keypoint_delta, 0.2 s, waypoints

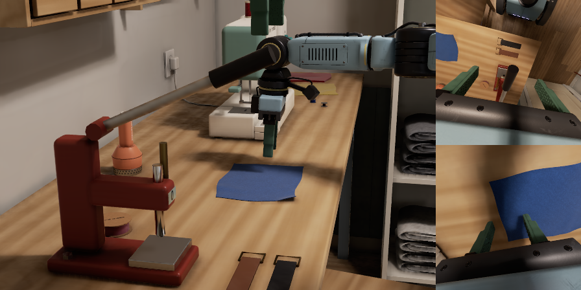R 107 401 1346, -6 100 -2, -19 -3 -98, 56. L 64 79 843, 0 100 0, -25 0 -97, 110. Camera 448, 0 28 96, 100 2 0

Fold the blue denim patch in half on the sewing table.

R497515498 L500500500
